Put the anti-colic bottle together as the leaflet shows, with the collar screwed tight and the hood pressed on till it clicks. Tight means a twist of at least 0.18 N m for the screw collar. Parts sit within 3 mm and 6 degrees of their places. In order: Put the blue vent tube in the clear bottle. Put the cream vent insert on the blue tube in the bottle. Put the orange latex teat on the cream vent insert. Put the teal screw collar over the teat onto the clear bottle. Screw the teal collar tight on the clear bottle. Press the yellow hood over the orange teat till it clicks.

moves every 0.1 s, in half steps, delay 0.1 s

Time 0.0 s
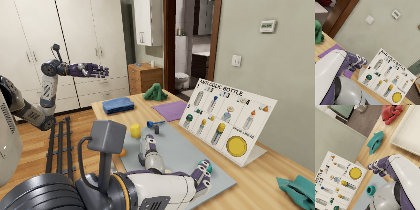C524 R507554315521514597589538475096t515488623i521606624m504606625r487607622l472604602e436610253 L425544452585521451450500413096t515512623i521394624m504394625r487393622l472396602e336610455

hold
R500496500 L500496500
R500488500e500488500 L500488500e500488500
R500476500e500476500 L500478500e499476497
R500464500e497464501 L500466500e499464497
R500454500e501456498 L500454500e501456503
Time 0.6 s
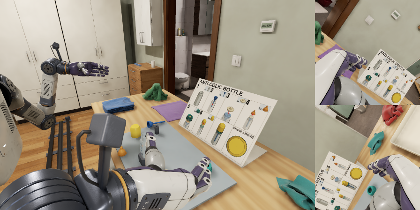C524 R507550315521514597589538475096t515488623i521606624m504606625r487607622l472604602e436606253 L425540452585521451450500413096t515512623i521394624m504394625r487393622l472396602e336606455

R500444500e508446497 L500442500e504444510
R500444500e506446496 L500444500e502446510
R500450500e503450499 L500450500e500450504
R500454500e500454500 L500454500e500454500
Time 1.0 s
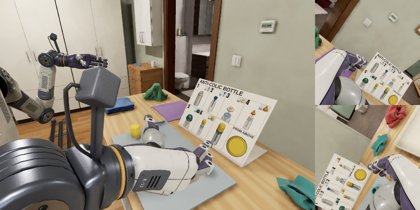C524 R507541315521514597589538475096t515488623i521606624m504606625r487607622l472604602e438595253 L425531452585521451450500413096t515512623i521394624m504394625r487393622l472396602e336595457

R500454500e499456502 L500454500e500454500
R500452500e500454500 L500452500e500452500
R500454500e500454500 L500452500e500452500
R500456500e497454501 L500454500e499456497
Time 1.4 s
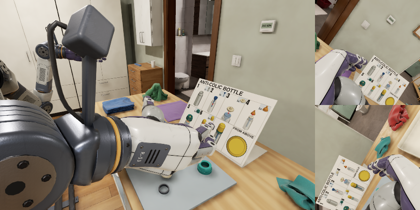C524 R507532315521514597589538475096t515488623i521606624m504606625r487607622l472604602e438586253 L425521452585521451450500413096t515512623i521394624m504394625r487393622l472396602e336586457

R500456500e497454501 L500456500e499456497
R500454500e500454500 L500456500e499456497
R500454500e500454500 L500454500e500454500
R500454500e500454500 L500454500e500454500
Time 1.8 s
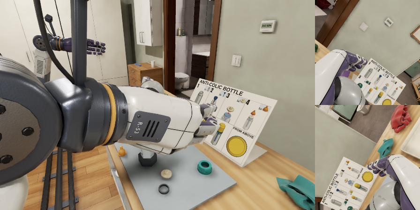C524 R507523315521514597589538475096t515488623i521606624m504606625r487607622l472604602e437577253 L425513452585521451450500413096t515512623i521394624m504394625r487393622l472396602e336577457

R500454500e500454500 L500454500e500454500
R500454500e500454500 L500454500e500454500
R500454500e500454500 L500454500e501454498
R500454500e500454500 L500454500e501454498
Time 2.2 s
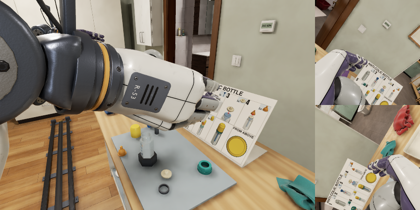C524 R507514315521514597589538475096t515488623i521606624m504606625r487607622l472604602e437568253 L425503452585521451450500413096t515512623i521394624m504394625r487393622l472396602e336568457

R500458500e497458503 L500458500e498458495
R500468500e490464504 L500466500e495466487
R500480500e490476502 L500480500e496478488
Re496490500
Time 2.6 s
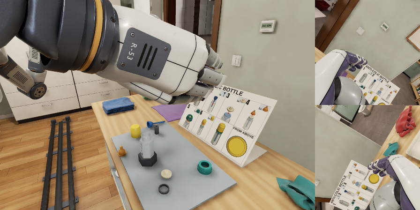C524 R507506315521514597589539475096t515488623i521606624m504606625r487607622l472604602e436561253 L425496452585521451450500413096t515512623i521394624m504394625r487393622l472396602e336561455

hold
hold
hold
hold
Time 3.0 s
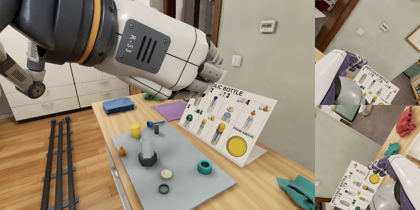C524 R507506315521514597589538475096t515488623i521606624m504606625r487607622l472604602e436561253 L425496452585521451450500413096t515512623i521394624m504394625r487393622l472396602e336561455

hold
B500506500
B500520500
R498498504 B500536500
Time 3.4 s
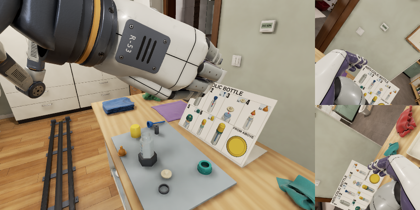C524 R506506316521514597589539476096t515488623i521606624m504606625r487607622l472604602e435561256 L424495453585522451450500413096t515512623i521394624m504394625r487393622l472396602e334561458

B500547500
B500550500
B500544500
B500530500
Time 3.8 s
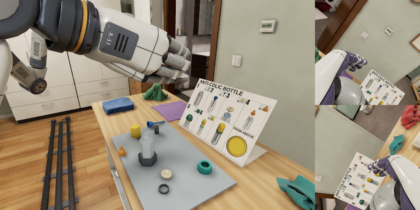C524 R495505337521515597589538475096t515488623i521606624m504606625r487607622l472604602e426561274 L414496474585521451450500413096t515512623i521394624m504394625r487393622l472396602e325561475

hold
hold
hold
L502498494
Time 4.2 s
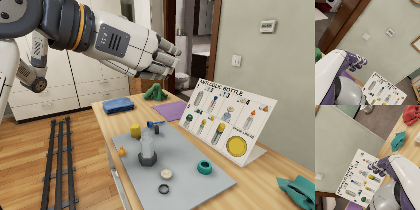C524 R496506337521514597589539475096t515488623i521606624m504606625r487607622l472604602e424561276 L414495474584522451450500413096t515512623i521394624m504394625r487393622l472396602e324561478

hold
hold
hold
hold
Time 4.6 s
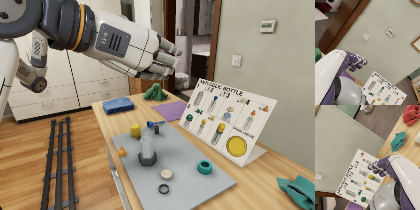C524 R495506338521515597589538475096t515488623i521606624m504606625r487607622l472604602e425561276 L413496475585521451450500413096t515512623i521394624m504394625r487393622l472396602e324561478

hold
hold
hold
hold
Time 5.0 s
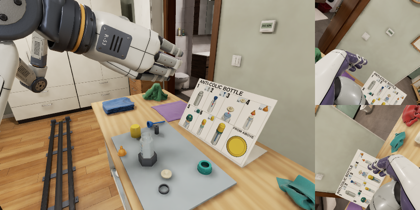C524 R495506337521514597589538475096t515488623i521606624m504606625r487607622l472604602e425561276 L413495475585521451450500413096t515512623i521394624m504394625r487393622l472396602e324561478

Ri499500500m500492500r500498500
Ri497500500m500470494r500475500l501490505
Ri495500500m501447474r501445484l504460505
Ri495500500m502449453r502441459l507438483
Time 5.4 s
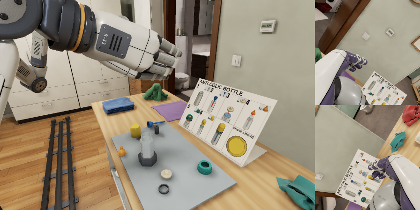C524 R495506337521514597589539475086t515488623i518605624m504574618r488578620l473590608e425561276 L413495474585521451450500413096t515512623i521394624m504394625r487393622l472396602e324561478

Rm502470457r502462446l506448457
Rr501487462l503476456
Rr501498484l500498475
Rr501500496l500501491
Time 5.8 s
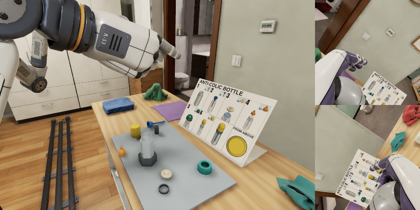C524 R495506338521514597589538475072t515488623i515605624m506544575r490540568l478539564e425561276 L413495475585521451450500413096t515512623i521394624m504394625r487393622l472396602e324561478

Rm500500499l501500496
Rl501500498
Rl500500499
R499500502t500503501i500494501
R499496517509490499500t500512502i500483502
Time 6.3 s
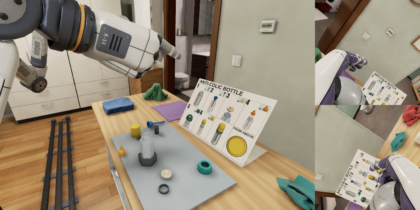C524 R495506338521514597589538475071t515488623i515604624m506544574r490540566l479539560e425561276 L413495475585521451450500413096t515512623i521394624m504394625r487393622l472396602e324561478

R499490539523478497500t500511501i500483501
R501488570543462501500t500512500i500487500
R501492598562448508500t500509500i500496500e511546598
R500500615574438520500t500507500i500499500e509552625
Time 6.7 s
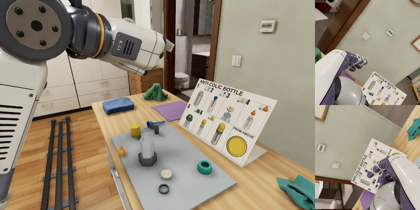C524 R494503350498489599591542506047t515503624i515586625m506544574r490540566l478539560e426566287 L413495474585521451450500413096t515512623i521394624m504394625r487393622l472396602e324561478

R498510620576438530500t500506500i500490500m500500499r500500499l500500499e499550643
R493522621579440539500t500501500i500497500m500499500
R490528617576444547500t500504500e468536625
R487534614574448557500m500500501e458528576
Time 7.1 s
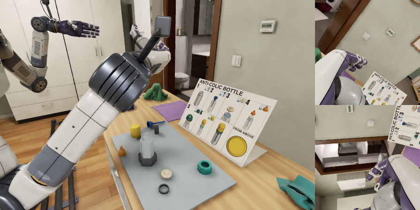C524 R492504372471438573565542563040t515508625i515582625m506543574r491540566l478539559e424575314 L414496475585522451450500413096t515512623i521394624m504394625r487393622l472396602e324561478

R484538610571452564500r500500501e458522539
R484546606567458573500e452520526
R483548603563462578500e454518528
R479552602556464584500e450516531
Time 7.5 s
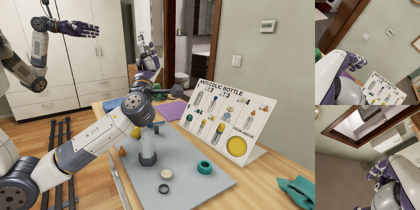C524 R490510391494404528525526593038t515510625i515583625m506544575r491540566l478539559e415579321 L413495474585521451450500413096t515512623i521394624m504394625r487393622l472396602e324561478

R477552601551466586500e450516536
R477554597544468592500e436514549
R477556592538470596500e429512555
R477556588530470599500e430508549
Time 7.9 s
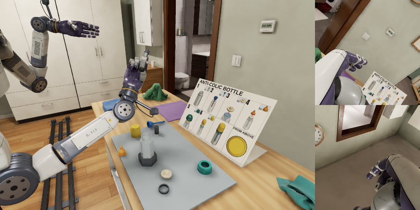C524 R488523411556417502492497600038t515510625i515583625m506544575r491540566l478539559e404582331 L413495475585521451450500413096t515512623i521394624m504394625r487393622l472396602e324561478

R477558586523468601500
R481560581515468599500
R486562576508466601500
R487566573500462600500e515496511
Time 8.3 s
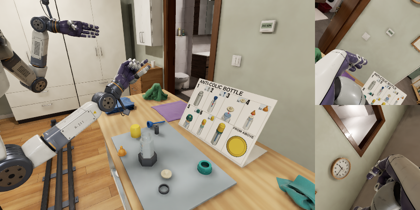C524 R486535426591461510481479596038t515510625i515583625m506544575r491540566l478539559e393582339 L413495475585521451450500413096t515512623i521394624m504394625r487393622l472396602e324561478

R491568570495460602500e576492484
R496570561488460601500e628482469
R501572555486460600500e670460456
R503580555483460597500e690434454
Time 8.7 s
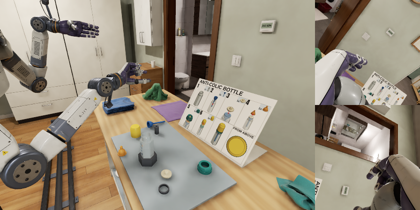C524 R484550440590526536473468591038t515510625i515583625m506544575r491540566l478539559e413579335 L413495475585521451450500413096t515512623i521394624m504394625r487393622l472396602e324561478

R505590556480462589500e693404459
R507608555474468563500e648408483
R506626554469472533500
R500640552467474512500
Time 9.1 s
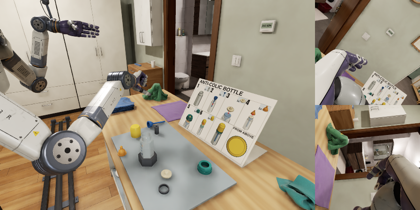C524 R483572451560567544467470590038t515511625i515583625m506544575r491540566l478539559e441563332 L414495474585521451450500413096t515512623i521394624m504394625r487393622l472396602e324561478

R500642548466474503500
R502640538468474500500
R504634526468476498500
R503614514471480497500
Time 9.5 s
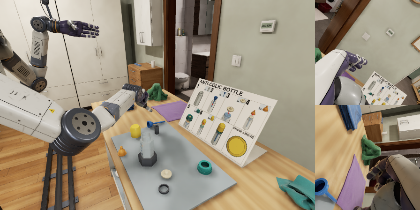C524 R483600458552577537453490588038t515511625i515583625m506544575r491540566l478539559e446555343 L413495475585521451450500413096t515512623i521394624m504394625r487393622l472396602e324561478

R501586507476486496500
R498550504486492498500
R499520502
hold
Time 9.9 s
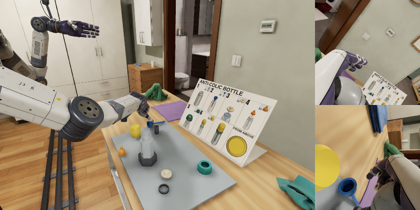C524 R483612459551580532447500585038t515511625i515583625m506544575r491540566l478539559e445553351 L413495475585521451450500413096t515512623i521394624m504394625r487393622l472396602e324561478

hold
hold
hold
R497510503
R495522507
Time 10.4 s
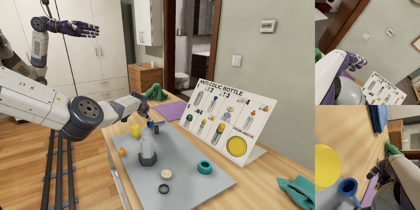C524 R483612459551580532447500585038t515511625i515583625m506544575r491540566l478539559e445553351 L413495475585521451450500413096t515512623i521394624m504394625r487393622l472396602e324561478

R492540508
R495548507t500504500i500495500
R497542503
R499528502i500495500
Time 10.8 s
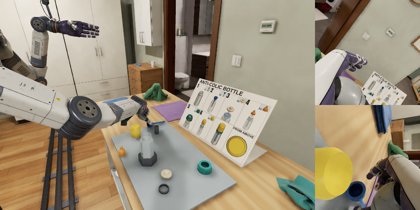C524 R482620460551580532447500585035t515512625i515581625m506544575r491540566l478539559e441555355 L413495475585521451450500413096t515512623i521394624m504394625r487393622l472396602e324561478

Rt500504500i500495500e500496506
Ri500495500
Rt500504500i500495500
Rt500504500i500495500
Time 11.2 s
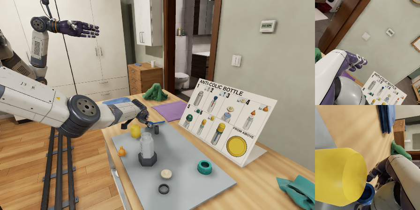C524 R482622461551580532447500585028t515516625i515575625m506544575r491540566l478539559e441554356 L413495475585521451450500413096t515512623i521394624m504394625r487393622l472396602e324561478

Rt500504500i500495500
Rt500505500i500495500
Rt500501500i500499500
R501488498497504501500t500507499i500494499m500500498r500500499
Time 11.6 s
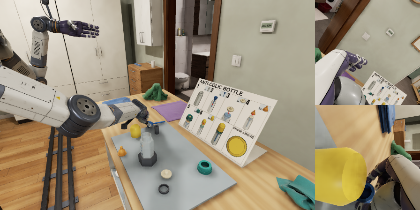C524 R481622461551580532447500585023t515519625i515571626m506544575r491540566l478539559e441554356 L413495475585521451450500413096t515512623i521394624m504394625r487393622l472396602e324561478

R501464492495512507500t500512497i501488497m500500497r500500497l501500497
R501436481492524518500t501515497i502485496m500500497
R505414463488542530500t501513497m500500497r500500497
R508402449486556538500t501515497i502485496m500500497r499500497l501501498
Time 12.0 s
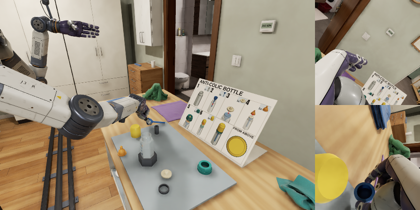C524 R481612457546586521460500592021t515521624i516570625m506544571r491540563l479539557e446552350 L413495475585521451450500413096t515512623i521394624m504394625r487393622l472396602e324561478

R511392433489570547500m500500497l501501498
R512388418492580555500m500500497r500500497l500500498
R514388404500586563500m500500497r500500497l500500498
R516394398508586564500
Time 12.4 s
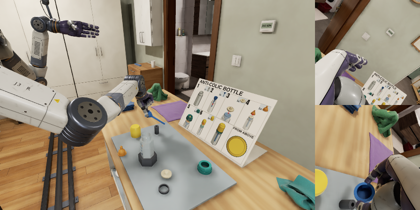C524 R483591441518598500510499600021t515521624i515569625m506544567r490540560l479540554e452551338 L413495475585521451450500413096t515512623i521394624m504394625r487393622l472396602e324561478

R514402393518586562500m500500497r500501497l500501498
R511408390524586558500
R511416385532586554500
R509424385538584548500i502486497m500501498r500501499l500501499
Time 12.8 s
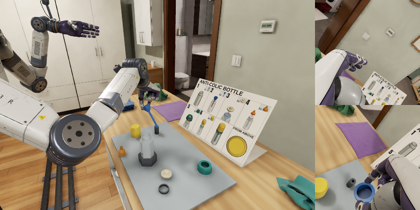C524 R484573421483597516563498578021t515521624i515569625m506544565r490541557l479541552e451555321 L413495475585521451450500413096t515512623i521394624m504394625r487393622l472396602e324561478

R505432383548584541500e438552394
R503442384551584534500
R500462392551576528500r499501499
R498484410544564518500
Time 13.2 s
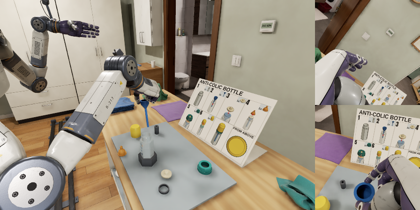C524 R485560400482581556595499532021t515521624i516570625m506545563r490542557l478541551e437565301 L413495475585521451450500413096t515512623i521394624m504394625r487393622l472396602e324561478

R497510438530542510500
R500528463516522504500
R500526485
hold
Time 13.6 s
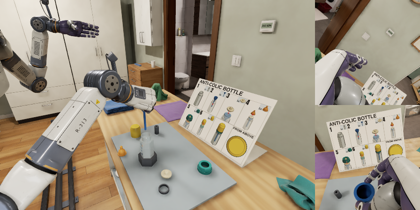C524 R485563392491571570599500513021t515521624i516570625m506545563r490542556l478541551e425570294 L413495475585521451450500413096t515512623i521394624m504394625r487393622l472396602e324561478

hold
R500502500
hold
R500502500498500499500
R500504500494502500500
